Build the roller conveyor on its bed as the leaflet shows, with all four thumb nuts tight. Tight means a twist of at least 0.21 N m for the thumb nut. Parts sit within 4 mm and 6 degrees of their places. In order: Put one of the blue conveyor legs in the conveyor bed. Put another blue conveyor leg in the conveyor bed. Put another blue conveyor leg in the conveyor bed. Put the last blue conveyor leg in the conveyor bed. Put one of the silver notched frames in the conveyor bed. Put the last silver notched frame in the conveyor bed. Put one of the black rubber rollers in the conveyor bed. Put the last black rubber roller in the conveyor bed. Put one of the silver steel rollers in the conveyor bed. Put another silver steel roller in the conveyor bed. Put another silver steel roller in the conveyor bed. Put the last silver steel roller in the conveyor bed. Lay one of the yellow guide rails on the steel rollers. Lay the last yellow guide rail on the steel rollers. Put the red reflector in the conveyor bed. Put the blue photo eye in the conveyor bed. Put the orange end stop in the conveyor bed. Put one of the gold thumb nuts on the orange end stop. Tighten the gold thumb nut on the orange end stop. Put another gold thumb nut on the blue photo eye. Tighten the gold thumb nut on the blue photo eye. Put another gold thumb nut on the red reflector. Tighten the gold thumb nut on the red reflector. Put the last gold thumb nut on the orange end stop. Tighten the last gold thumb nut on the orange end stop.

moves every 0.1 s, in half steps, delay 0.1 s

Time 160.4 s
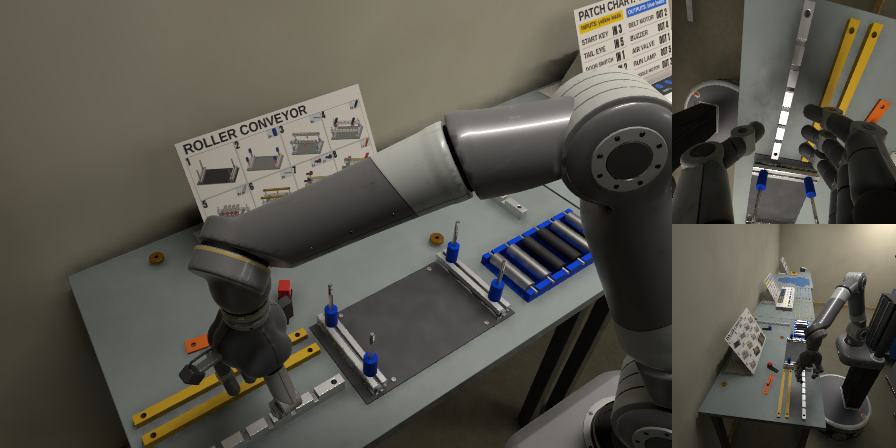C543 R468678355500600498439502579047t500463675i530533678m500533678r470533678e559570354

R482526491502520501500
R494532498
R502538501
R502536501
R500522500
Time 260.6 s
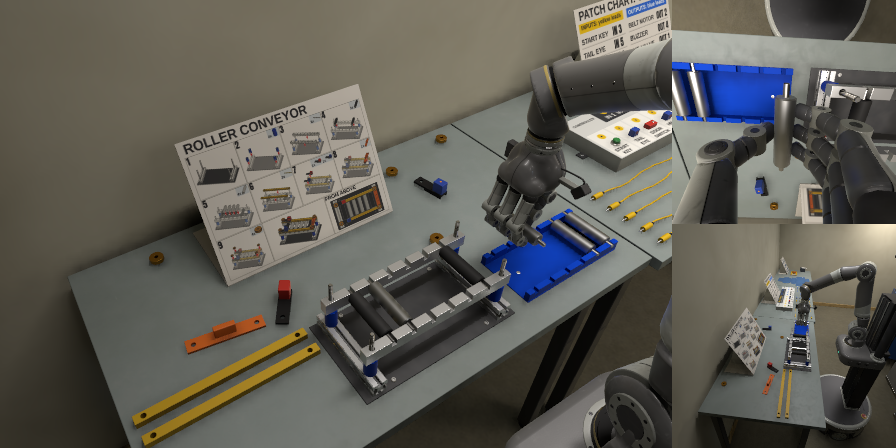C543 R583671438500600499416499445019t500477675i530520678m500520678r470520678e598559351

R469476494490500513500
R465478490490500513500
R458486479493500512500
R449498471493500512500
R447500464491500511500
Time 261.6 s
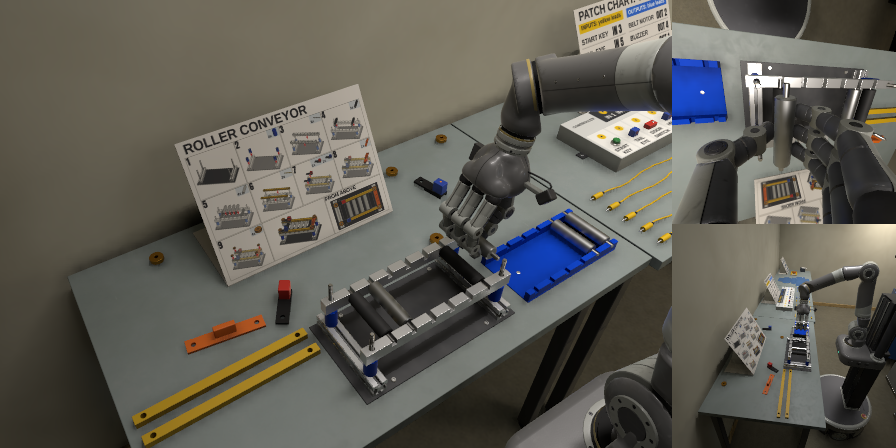C543 R556667422478596484419473448019t500477675i530520678m500520678r470520678e597559347

R443512466495500506500
R445512467495500506500
R444514464497500508500
R444514464497500508500
R444514461495500509500
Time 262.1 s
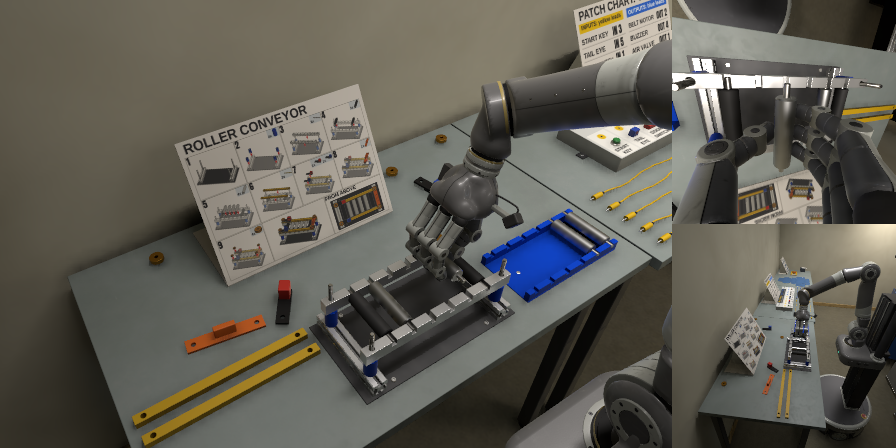C543 R540671412472594480421466449019t500478675i530520678m500519678r470519678e596559347

R448516462497500508500
R466520476
R485524490499500502500
R492526497
R494524495
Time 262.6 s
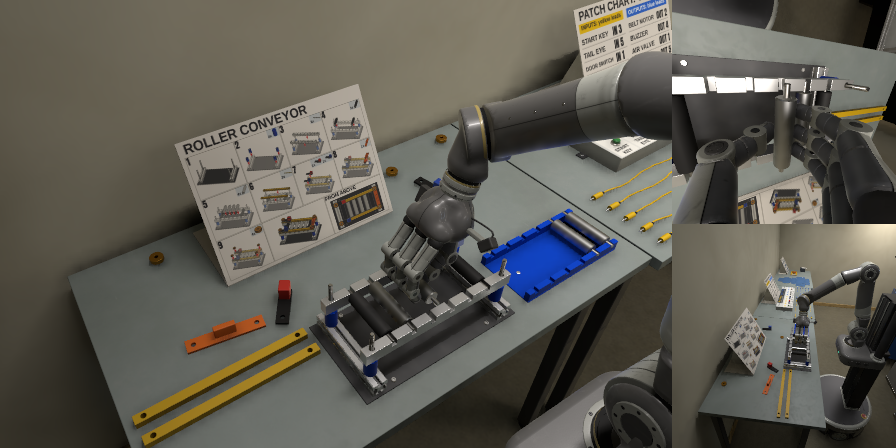C543 R532677406469593478422462450019t500478675i530520678m500519678r470519678e593559349

R498514496
hold
hold
hold
R499502502498500506500
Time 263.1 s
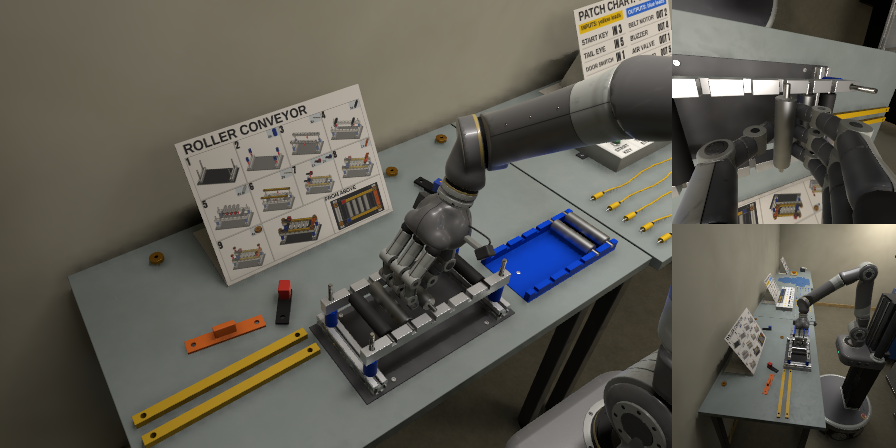C543 R531679406469593478422462450019t500478675i530520678m500519678r470519678e593560350

R499504502495500509500
R500506503494500511500
R499504502495500509500
R500504500498500506500
R500508500
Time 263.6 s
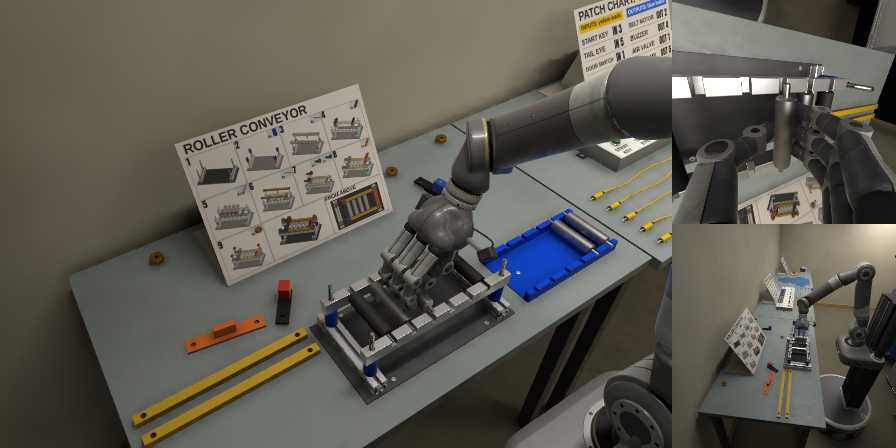C543 R531680406462589475426454451019t500478675i530520678m500519678r470519678e593560353

R502510501
R502508501
R500508500
R500506500
R499504502
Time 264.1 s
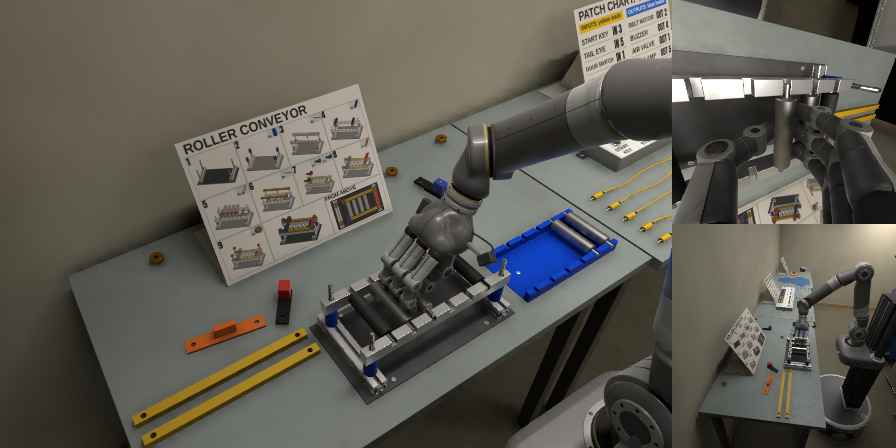C543 R531683406462589475426454451019t500478675i530520678m500519678r470519678e592560355

hold
hold
R502500501t500512496i500493498m500493498r500494498
R503502502t500504498i500498499m500498499r500498499
R505502504t500499500i500501500m500501500r500501500
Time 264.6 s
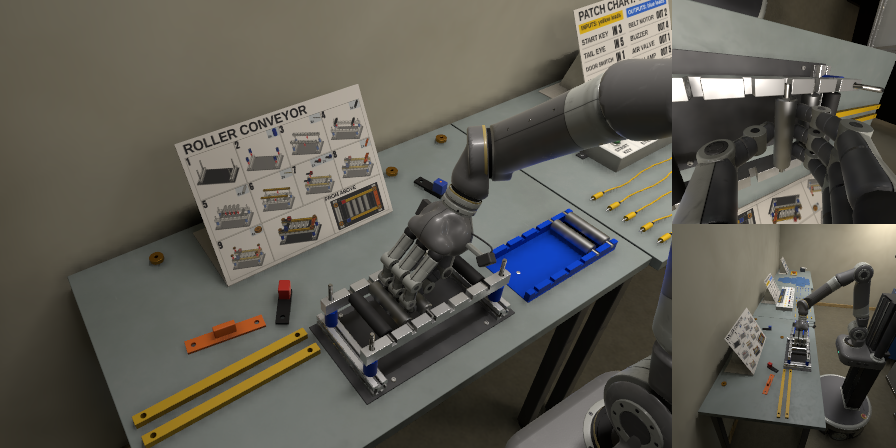C543 R531683407462589475426454451019t500477675i530520678m500520678r470520678e592561355

Rt500498500i500502500m500502500r500502500
Rt500496500i500502500m500502500r500502500
R504498501t500495500i500504500m500504500r500504500
R504494501r500504500
R504490501t500499500
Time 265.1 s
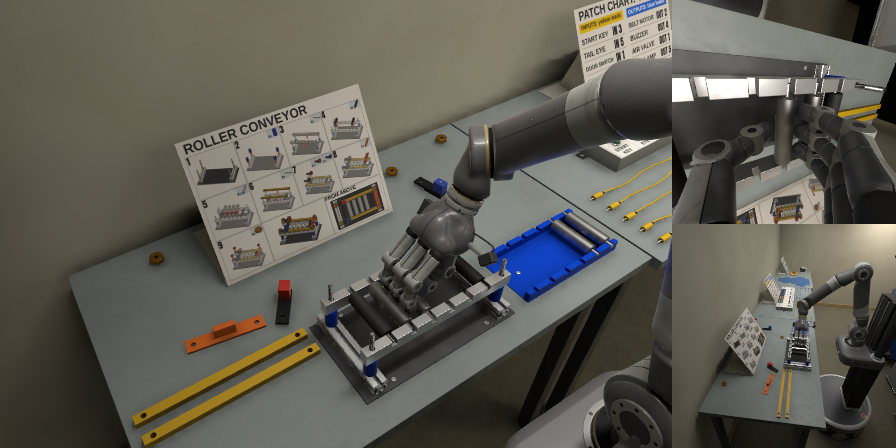C543 R532683407462589475426454451029t500472675i530525678m500525679r470525678e592560355

R503488502t500499500m500502500
R506486502
R506478502
R506468502
R505464504
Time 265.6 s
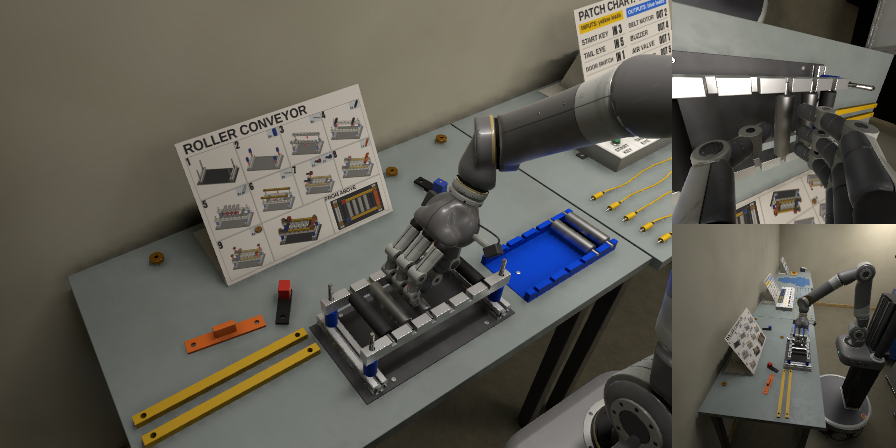C543 R533677408461589475426454451032t500472676i530526678m500526679r470526678e594560351

R506468505498500499500
R503480502
hold
hold
hold
R514486511
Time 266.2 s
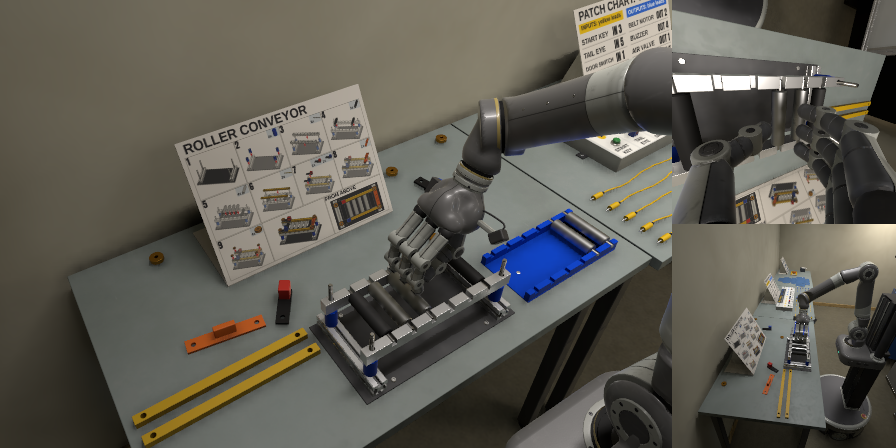C543 R534673408462589474426454451032t500472676i530526678m500526679r470526678e595559350

R528472519
R534466522
R536470526m500499499r500499500
R554482535503500492500t500501501i500499500
R575492546508500486500t500501500m500499500
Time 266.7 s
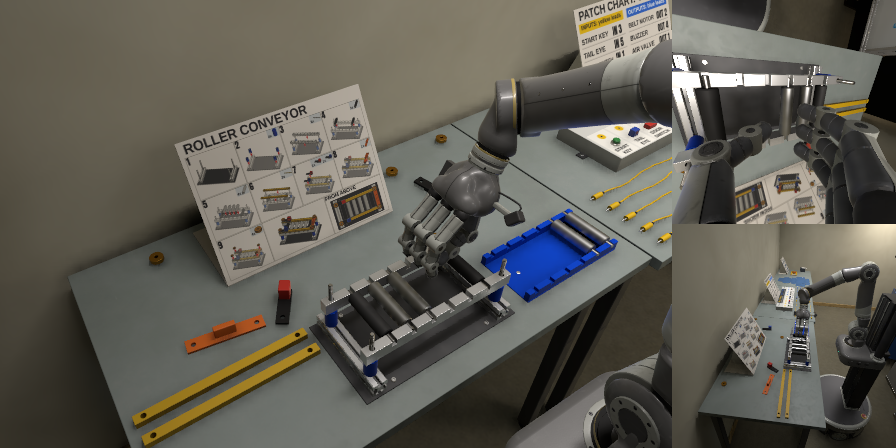C543 R542666414462589475425455451031t500472676i530526678m500526678r470526678e597559348

R585498551509500482500t500501500
R586500552509500482500
R587500551509500482500
R585498547509500482500
R581504543507500488500
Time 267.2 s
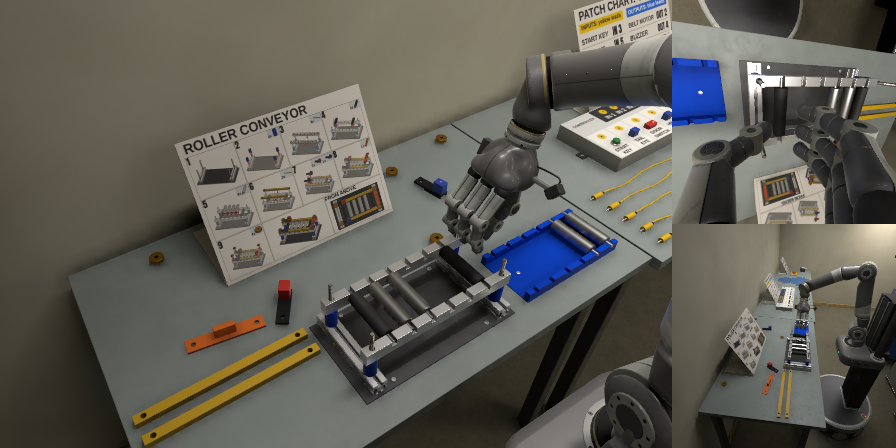C543 R566665428477596483420471448030t500472676i530525678m500525678r470525678e598559351

R578514540
R576518539
R576516536
R575518534
R575520534
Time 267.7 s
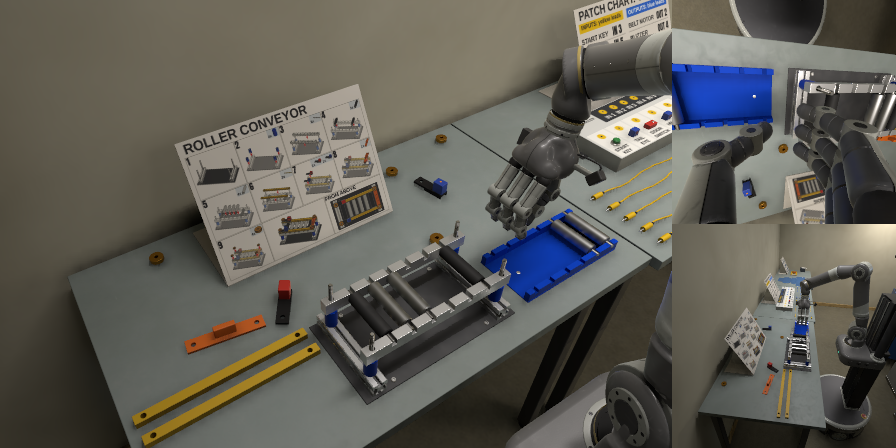C543 R588669439480597485419475447030t500472676i530525678m500525678r470525678e599562361

R576524536
R573526540e501518554
R571526543
R565526543
R568528540
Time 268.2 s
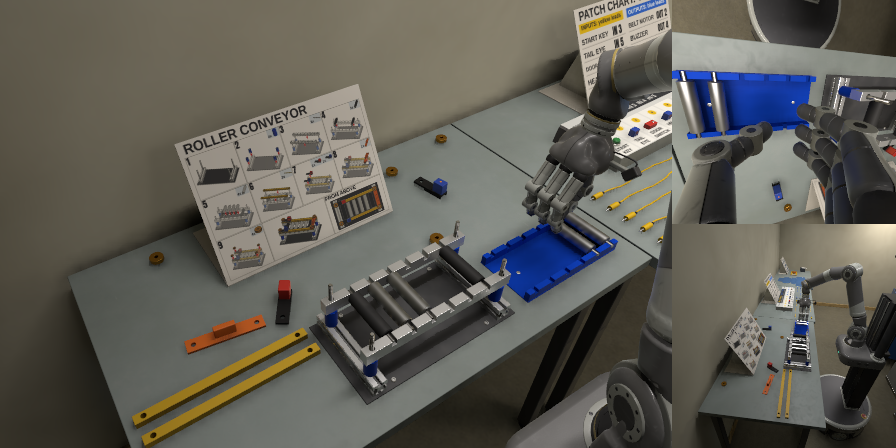C543 R608675450480597485419475447030t500472676i530525678m500525678r470525678e601567376

R568528540
R566526539e530528549
R567526537e549526541
R568528536e561528535
R564528535e559528531
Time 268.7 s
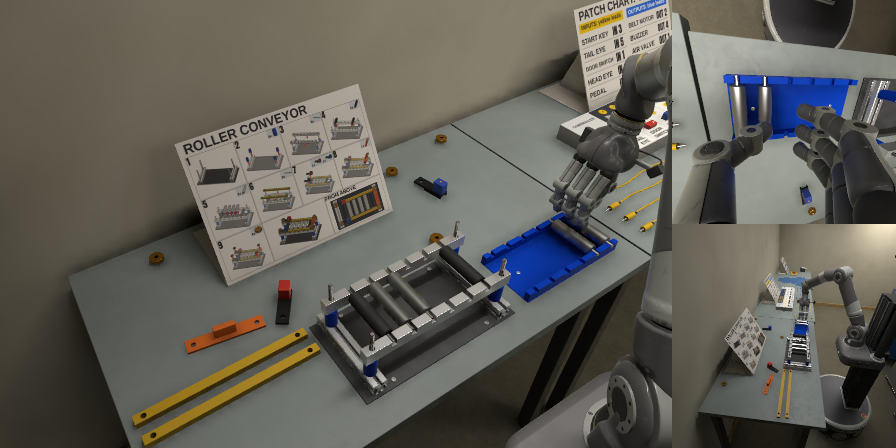C543 R627683461480597484419475447030t500472676i530525678m500525678r470525678e612575389

R543530523e548524523
R521532512e536516513
R511532509e530514511
R511530511e528514509
R508520506
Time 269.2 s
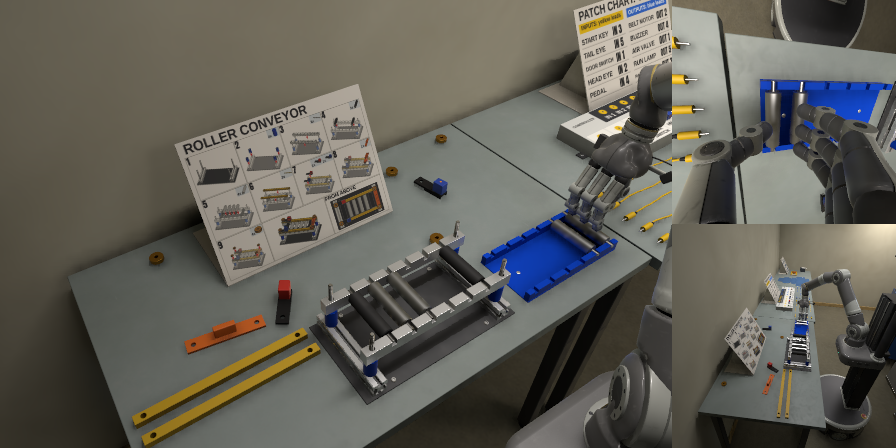C543 R636692466480597485419475447030t500472676i530525678m500525678r470525678e622581394

hold
hold
hold
R500510503501500498500m500499500r500499500
R499518504504500495500t500503499i500498499m500498499r500498499
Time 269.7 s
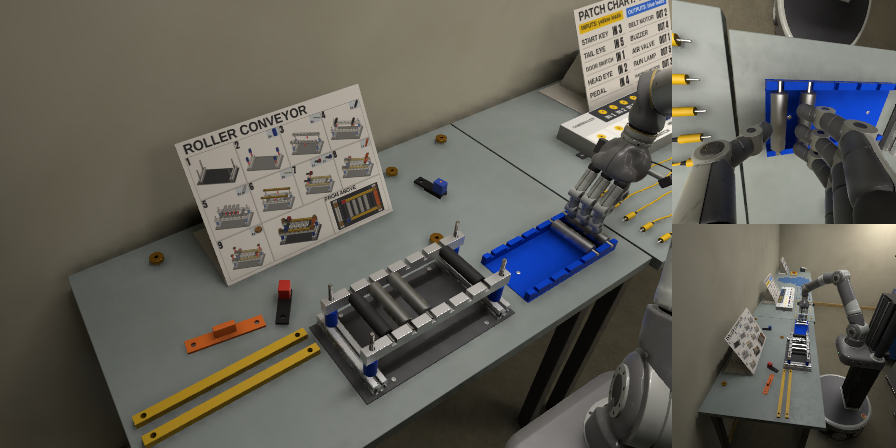C543 R636694467480597485419476447030t500472676i530525678m500525678r470525678e623581395

R500522503504500495500t500501500i500499500m500499500r500499500
R502522501504500495500t500503500i500499500m500498500r500498500
R502518501t500505499i500498500m500497500r500497500
R499514502501500498500t500500501i500500501m500501500r500501500
R497510500t500499500m500501500r500501500
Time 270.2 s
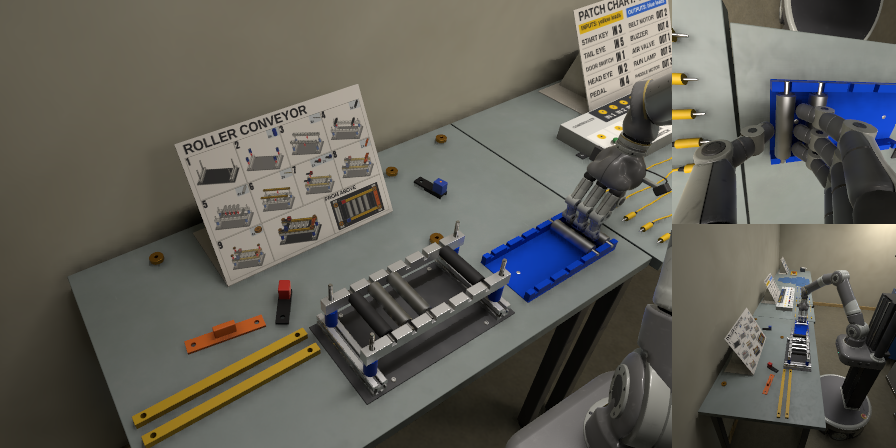C543 R637699468484598488418480447024t500476675i530523678m500523678r470523678e622582396

R497510500i500501500
R498510499
R500510497t500499500
hold
hold
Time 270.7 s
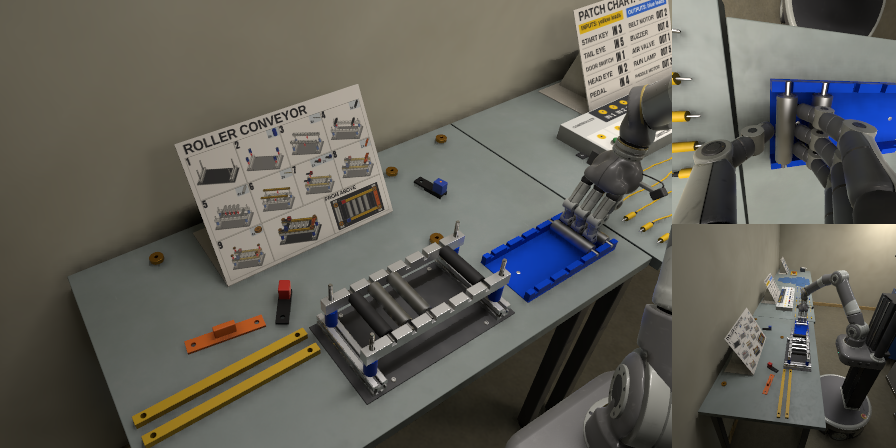C543 R636701468484598488418480447026t500474676i530524678m500524678r470524678e622582396

hold
Rt500504500
hold
Rt500504500
Rt500504500
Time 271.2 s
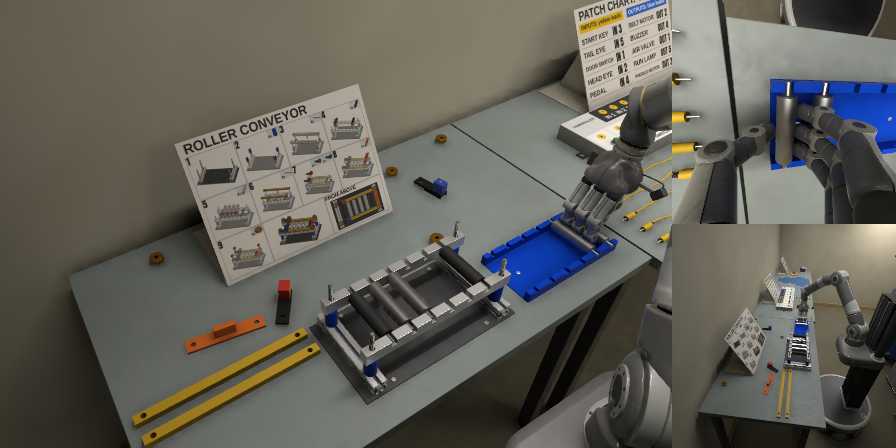C543 R636702468484598488418480447023t500477676i530524678m500524678r470524678e622582396

Rt500502500i500499500m500499500r500499500
Rt500508497i500495499m500495499r500495499
Rt500514494i500492498m500492498r500492498
Rt500516493i500491497m500491497r500491497
Rm500491497r500491497
hold
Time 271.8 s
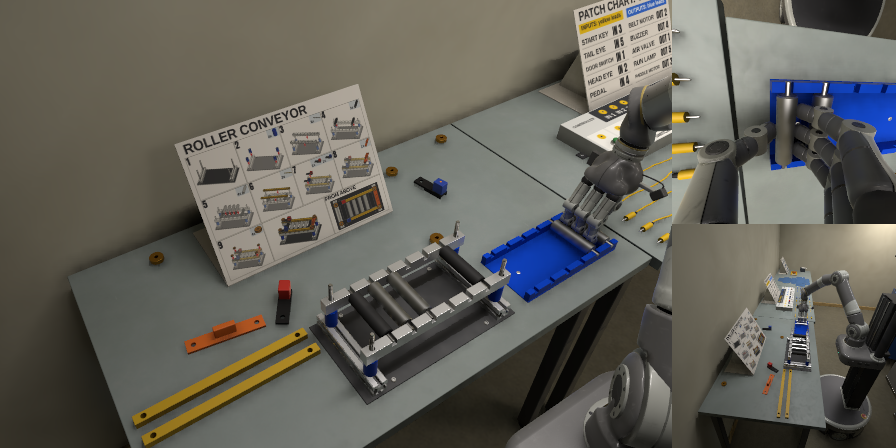C543 R636702468484598488418480447020t500479675i530522678m500523678r470523678e622582396

hold
R498496499
R498490499
R498482499
R500478497
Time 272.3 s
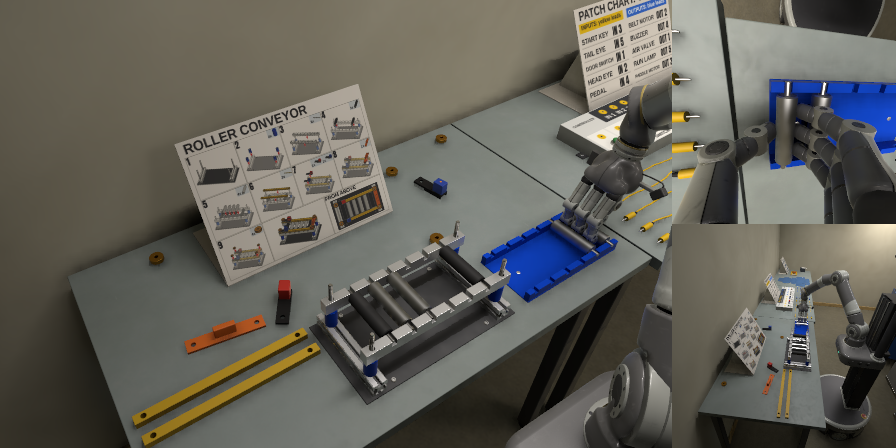C543 R636700467484598488418480447020t500479675i530522677m500522677r470523678e622581395

R501486498
hold
hold
R500498500
R500496500
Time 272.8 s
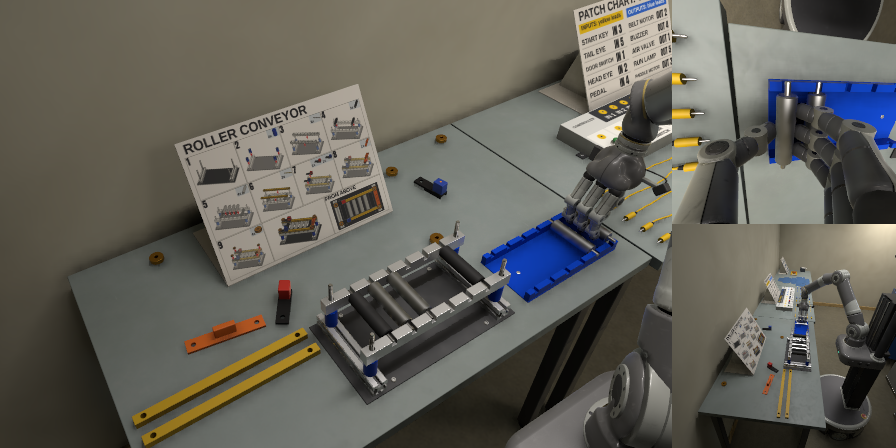C543 R636698467484598488418480447020t500479675i530522677m500522677r470523678e622581394

R500488500
R498478499
R496472499
R494474498
R482474491
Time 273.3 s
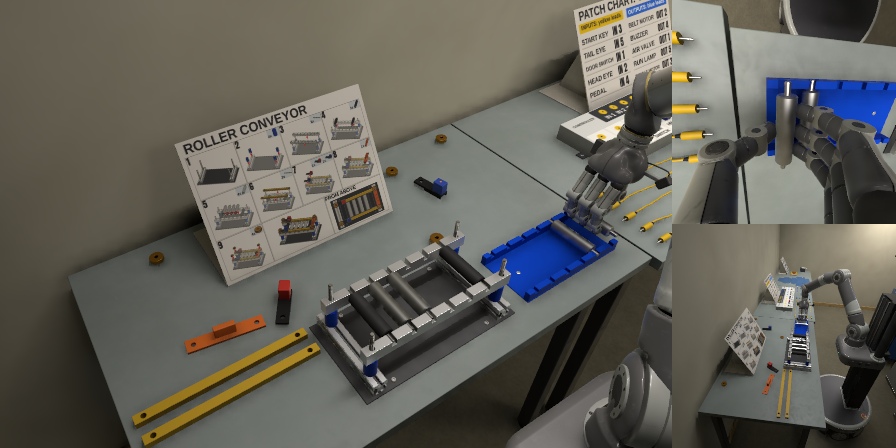C543 R635693467484598488418480447020t500479675i530522677m500522677r470523678e621579392

R468470483
R460466479
R460466479
R451470475
R439472467
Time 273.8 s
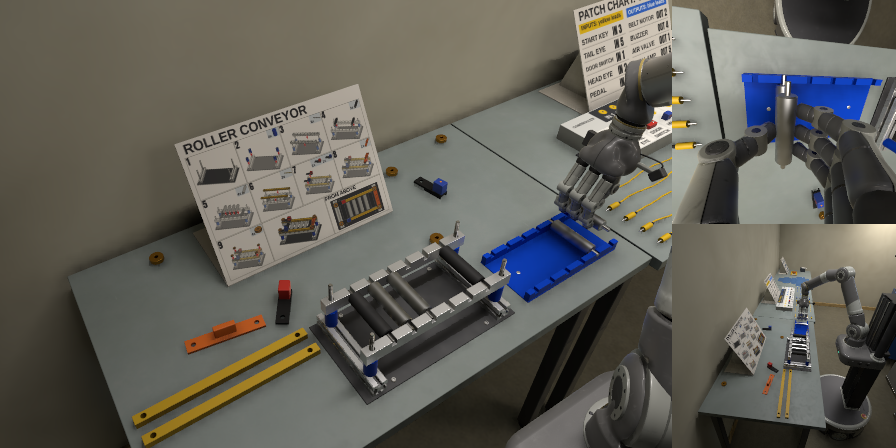C543 R625684461484598488418480447020t500479675i530522677m500522677r470523678e615572384

R434472464
R437474463
R439474465
R439472465
R439474465
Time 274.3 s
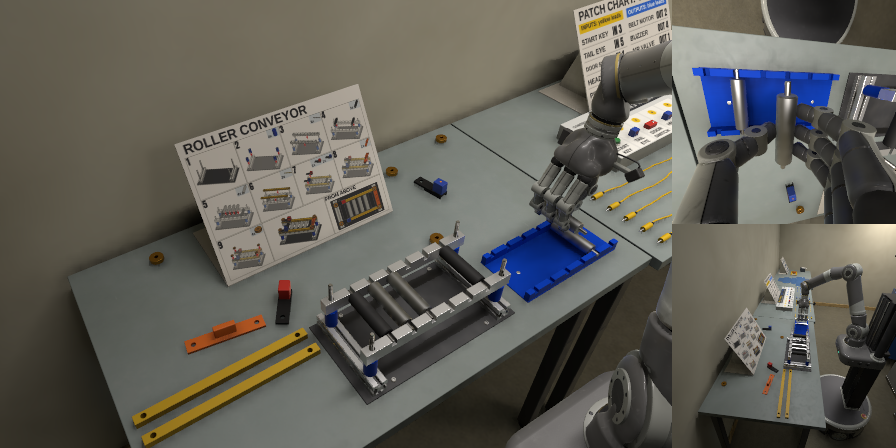C543 R607677451484598489418481447020t500479675i530522677m500522677r470523678e608565371

R436476465
R435476467
R435476467
R435474469
R434474471
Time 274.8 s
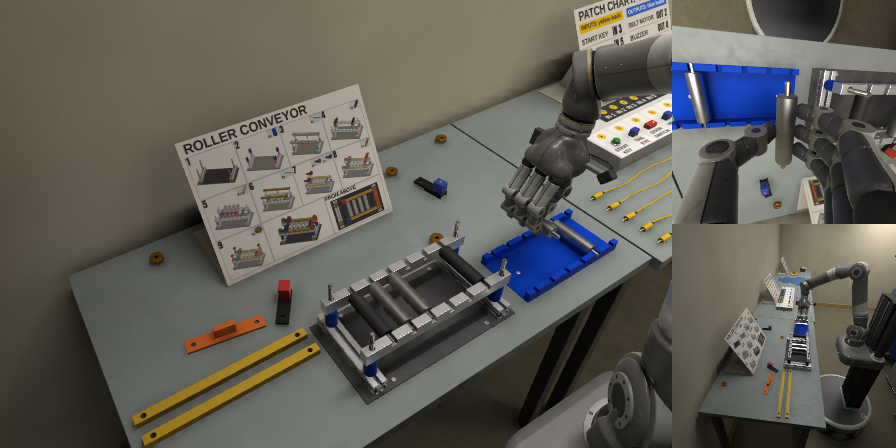C543 R589670442484598488418481447020t500479675i530522677m500522677r470523678e603561360

R432476470
R432478470
R439486467498500503500
R443496466495500506500
R446498465494500508500
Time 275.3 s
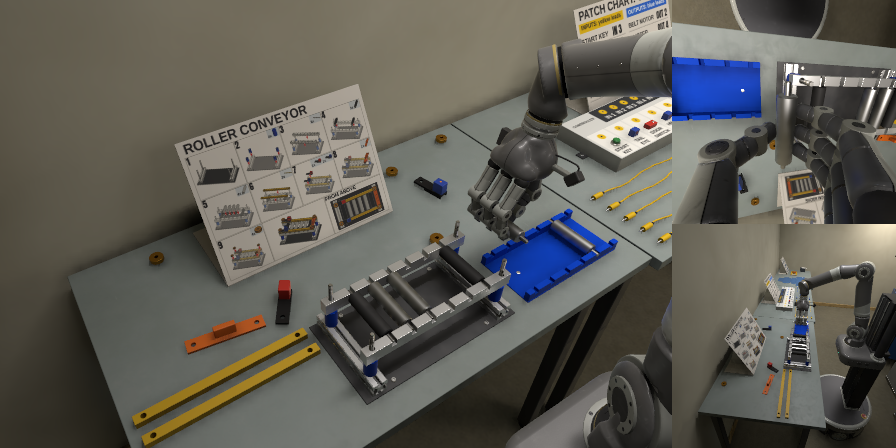C543 R571666433482598487418478447020t500479675i530522677m500522677r470523678e600559353

R448498466494500508500
R444500464495500509500
R444502464495500509500
R448508466494500508500
R451516469494500508500
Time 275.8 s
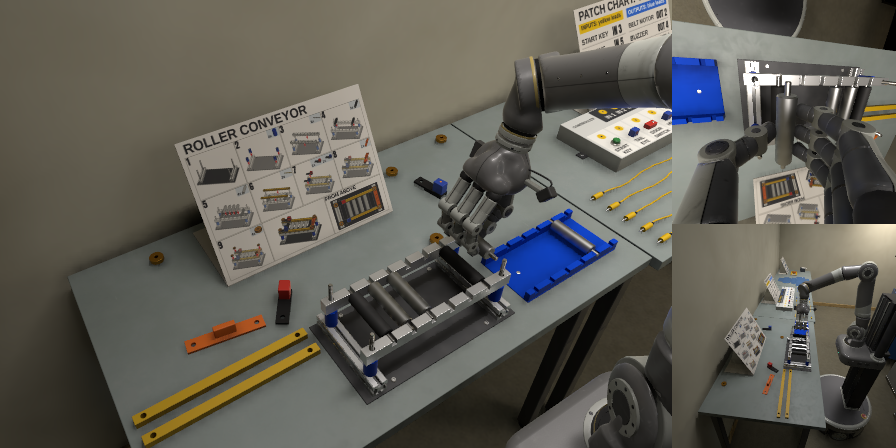C543 R556667423476595482420470449020t500479675i530522677m500522677r470523678e598559350

R451520472497500508500
R454520471497500508500
R455516470497500508500
R458516472497500508500
R469520481
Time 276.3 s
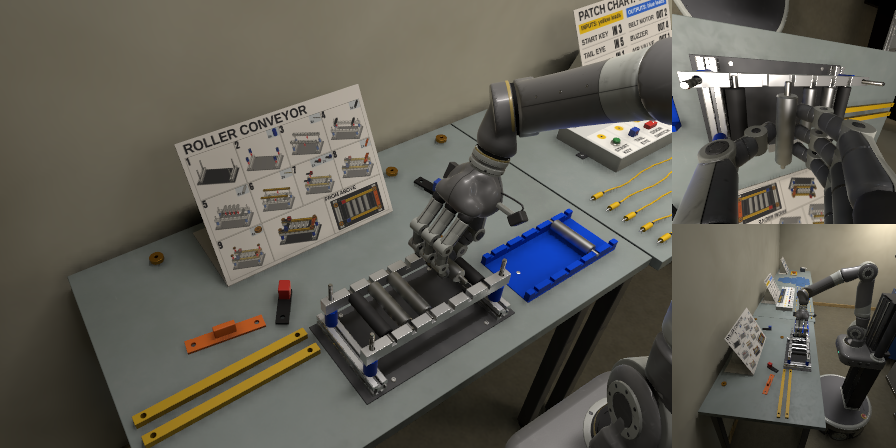C543 R543672415470593479422463450020t500479675i530522677m500522677r470523678e597559350

R482524491
R489526494
R492524494
R495514496
hold
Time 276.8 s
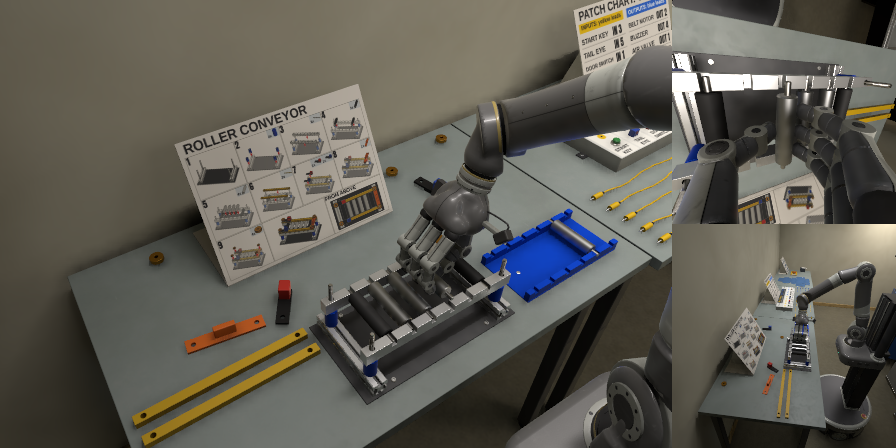C543 R539678413469593478422462450020t500479675i530522677m500522677r470523678e596560353

hold
R503500500
R503504500
R503504500
R503504500
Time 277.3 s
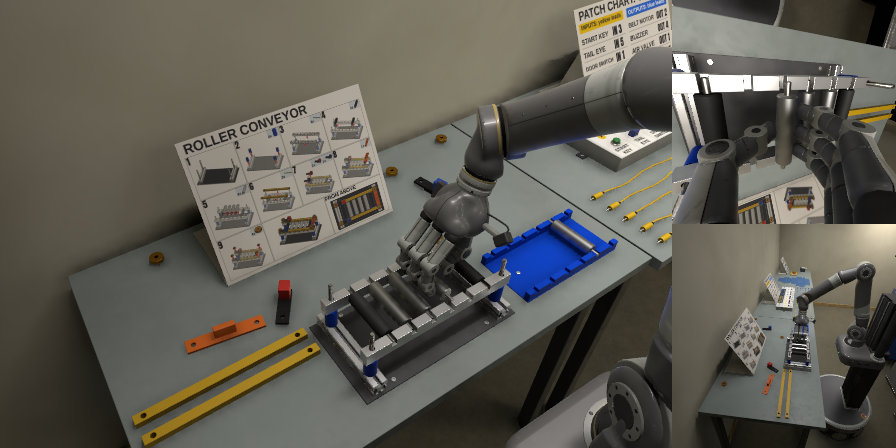C543 R540679413469593478422462450020t500479675i530522677m500522677r470523678e596560354

R504506501
R502510501
R500512500
R500510500
R500510500
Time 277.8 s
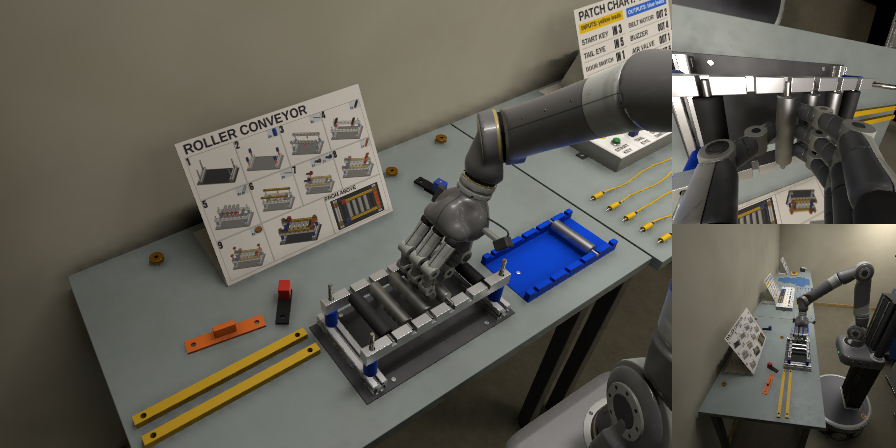C543 R540682413469592478422462450020t500479675i530522677m500522677r470523678e596560355

R500510500
R502506501
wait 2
Rt500508498i500495499m500495499r500495499
Rt500499500i500499500m500499500r500499500
Rt500498500i500501500m500501500r500501500
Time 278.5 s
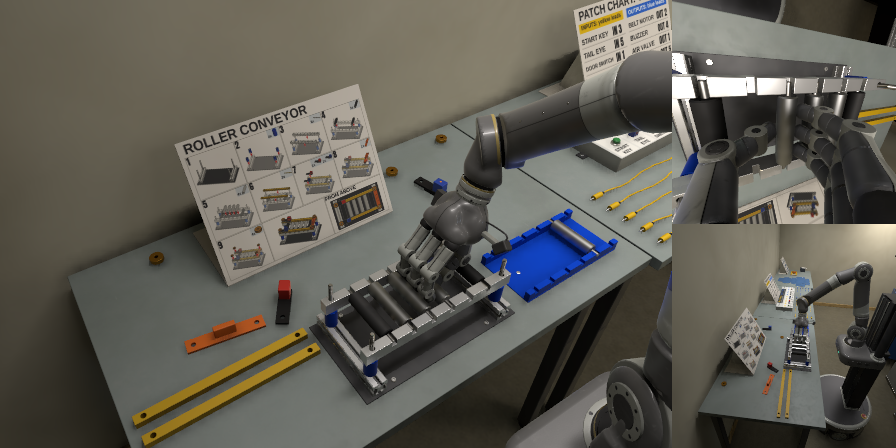C543 R540683413469593478422462450021t500479675i530523678m500523678r470523678e596560356

R502500501t500498500i500502500m500502500r500502500
hold
hold
hold
hold
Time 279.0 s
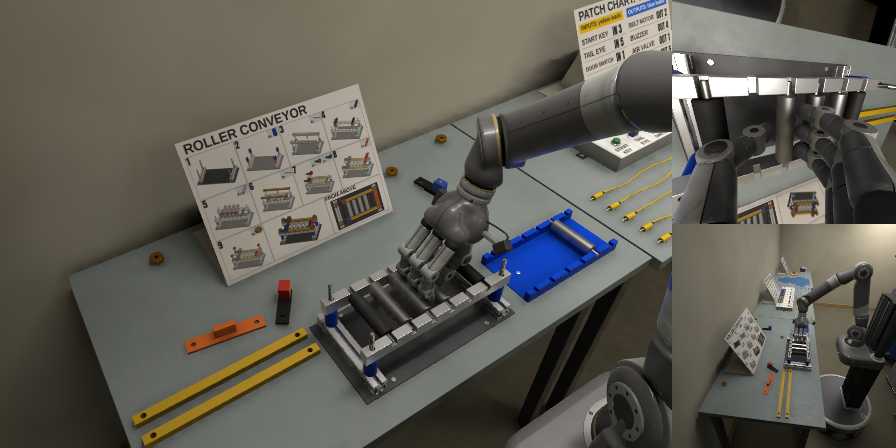C543 R540683413469593478422462450026t500476676i530525678m500525678r470525678e596560356

hold
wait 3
R502496501
R503492502
R506488502t500498500i500499500m500499500r500499500
R506488502t500497500i500499500m500499500r500499500
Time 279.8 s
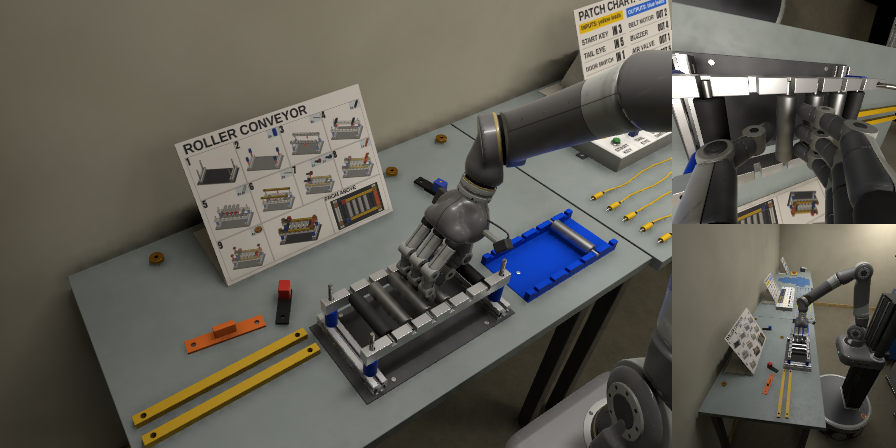C543 R541682413469593478422462450026t500476676i530525678m500525678r470525678e596560355

R506482502t500497500i500501500m500501500r500500499
R505474504i500501500m500501500r500501500
R505466504
R504464501t500499500
R504472501
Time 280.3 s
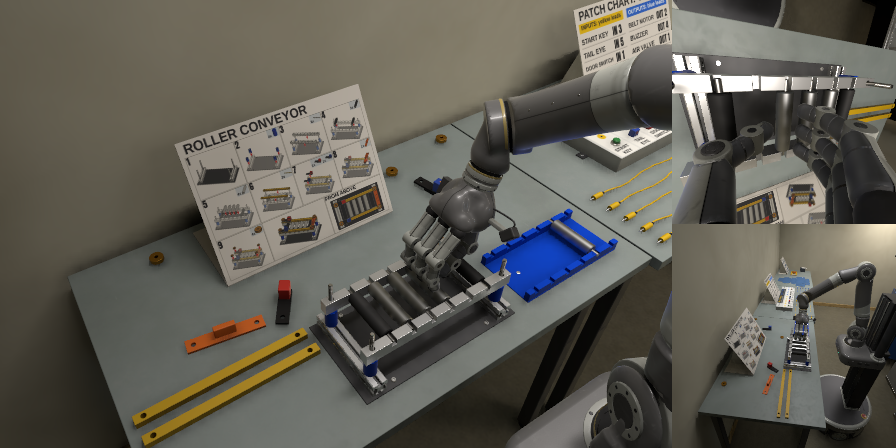C543 R542675414469593479422462450029t500473676i530525678m500525678r470525678e597559351

hold
hold
hold
hold
R515486510
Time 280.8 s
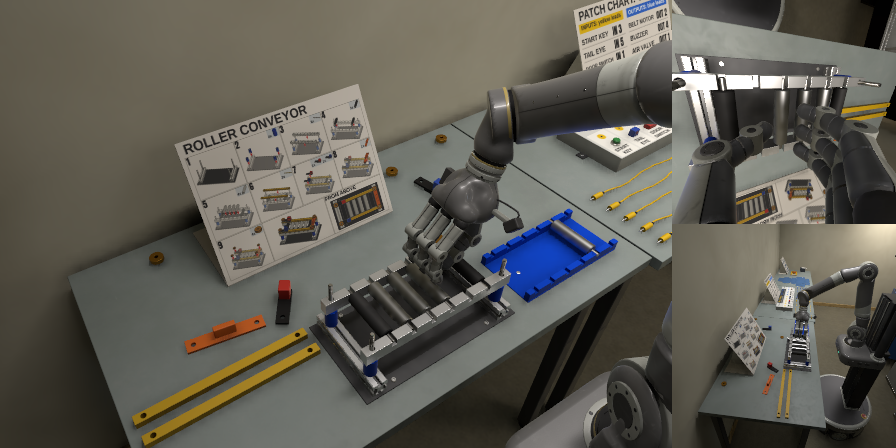C543 R543672414469593478422462450030t500473676i530525678m500525678r470525678e597559350

R532474520
R539468525
R539470525500500497500
R545482527504500488500
R552494531512500479500
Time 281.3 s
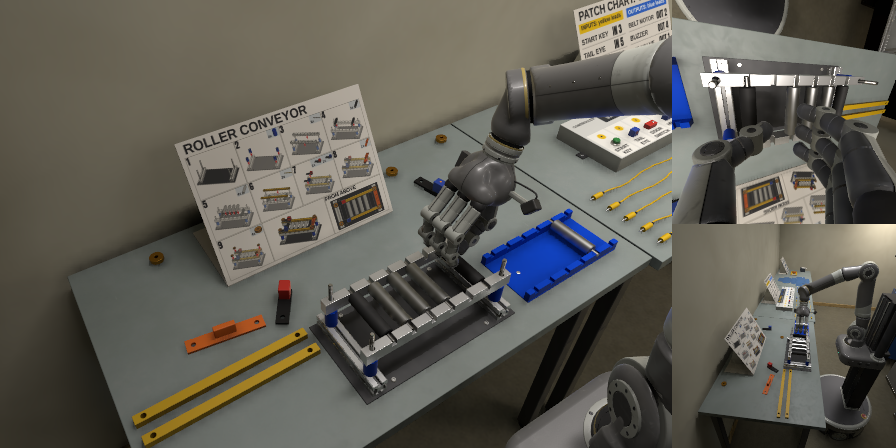C543 R552666420470593479421464450030t500473676i530525678m500525678r470525678e598559349

R557498532515500474500
R557498532518500474500
R557498532518500474500
R557498532514500475500
R562504534510500485500
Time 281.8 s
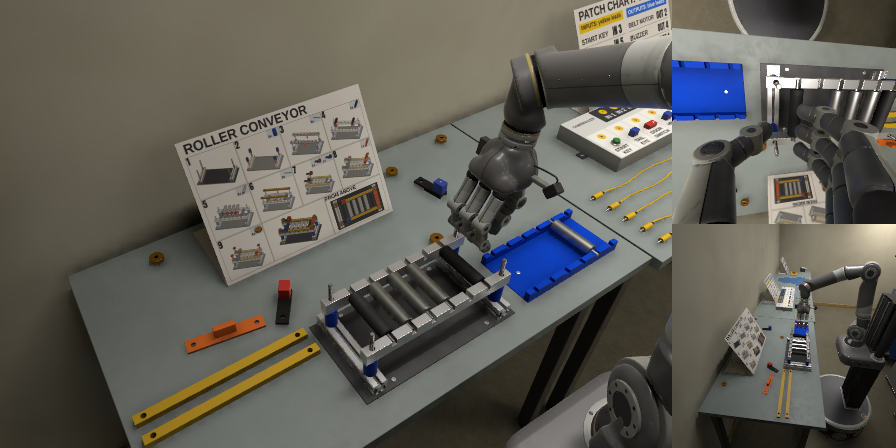C543 R568665429493600493416490446030t500473676i530525678m500525678r470525678e599558346

R571512536
R575516534
R574518535
R573516537
R574516538
